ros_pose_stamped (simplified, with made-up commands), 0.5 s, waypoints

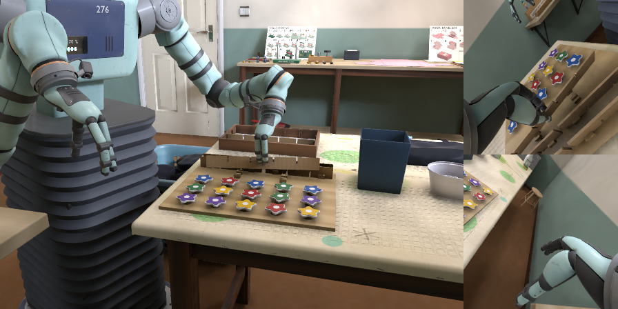R 420 -197 170, 0 0 -100, 100 0 0, 81, tips 13 -10 103, 18 89 104, 3 89 105. L 438 237 53, 0 -1 -100, -41 91 0, 0, tips 12 -31 106, 16 -42 103, 3 -41 103. Base. Camera 936 -476 364, -61 73 -32, 77 64 0
right_pose: {position: {x: 0.4198, y: -0.1967, z: 0.1703}, orientation: {x: -0.707, y: -0.707, z: 0.001, w: 0.000}}
right_gripper: {position: 0.0806}
right_thumb: {thumb_x: 0.0126, thumb_y: -0.0103, thumb_z: 0.1033}
right_index: {index_x: 0.0178, index_y: 0.0890, index_z: 0.1043}
right_middle: {middle_x: 0.0034, middle_y: 0.0895, middle_z: 0.1053}
left_pose: {position: {x: 0.4383, y: 0.2375, z: 0.0526}, orientation: {x: 0.212, y: -0.977, z: 0.002, w: 0.002}}
left_gripper: {position: 0.0000}
left_thumb: {thumb_x: 0.0119, thumb_y: -0.0313, thumb_z: 0.1056}
left_index: {index_x: 0.0162, index_y: -0.0421, index_z: 0.1028}
left_middle: {middle_x: 0.0026, middle_y: -0.0405, middle_z: 0.1027}
base: {forward: 0.0000, left: 0.0000, turn_left: 0.000}

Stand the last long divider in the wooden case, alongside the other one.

right_pose: {position: {x: 0.4199, y: -0.1967, z: 0.1702}, orientation: {x: -0.707, y: -0.707, z: 0.001, w: 0.000}}
left_pose: {position: {x: 0.4290, y: 0.2579, z: 0.0832}, orientation: {x: 0.212, y: -0.977, z: 0.000, w: 0.002}}
left_gripper: {position: 0.0001}
left_thumb: {thumb_x: 0.0135, thumb_y: -0.0434, thumb_z: 0.0969}
left_index: {index_x: 0.0195, index_y: -0.0430, index_z: 0.1051}
left_middle: {middle_x: 0.0063, middle_y: -0.0496, middle_z: 0.1049}
base: {forward: 0.0001, left: 0.0001, turn_left: 0.000}
